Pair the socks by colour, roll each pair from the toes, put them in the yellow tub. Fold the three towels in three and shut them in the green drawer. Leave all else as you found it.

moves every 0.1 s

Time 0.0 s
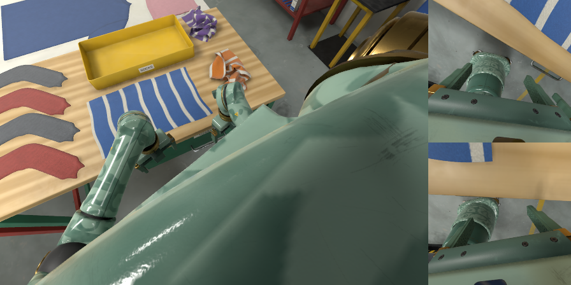C567 R513662334500600500574500568110e547611270 L455651302500600500575500566110e434600232 E458566

hold
E509497
E533491
E566482
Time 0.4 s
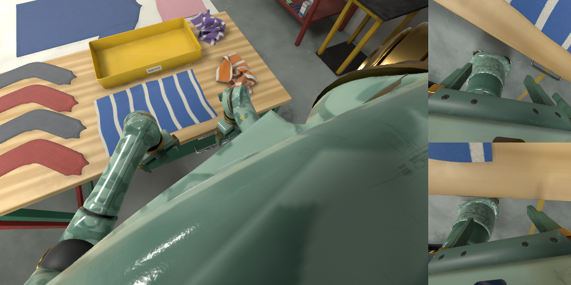C566 R521662332500600500579500562110e550611266 L460651305500600500580500560110e434600237 E462565

E598473
E621467
E631464
E625466
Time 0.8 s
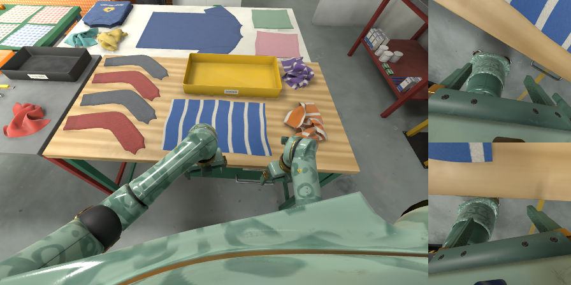C557 R565665307500600500599500515110e558614235 L499654313500600500599500513110e443603267 E492557

E605471
E572480
hold
hold
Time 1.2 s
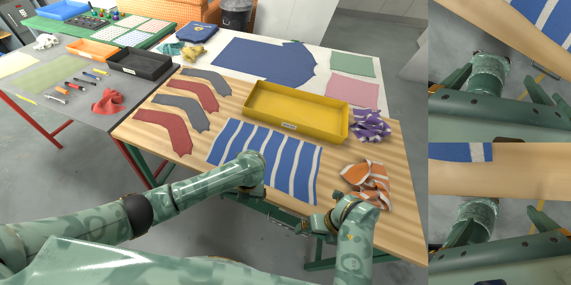C552 R585666282500600500599500484110e555615216 L524655308500600500598500482110e456604281 E509552

hold
hold
hold
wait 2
R499490499500499500460 L499492500500500500460
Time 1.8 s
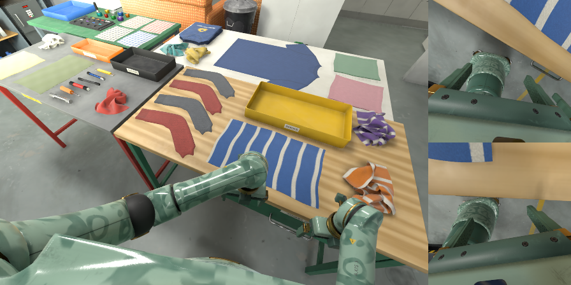C552 R585666281500600500599500483105e555615215 L524655308500600500598500481109e457604282 E510552

R499480499500498500460 L498484500500500500460
R500475498500498500461 L496479500500500500460
R499472498500497500500e524499495 L496478501500500500480
R499473499500496500500e529498496 L495479501
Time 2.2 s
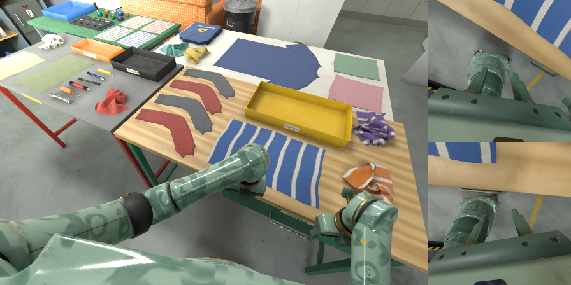C552 R585654281501600500599499487050e562615213 L523645308501600500598499481050e456604282 E510552

R500476499500495501500 L495481501500499501500
R500482500500495501500 L494486501
R499487501499495500500 L494490501
R499489501499494500500 L492492502
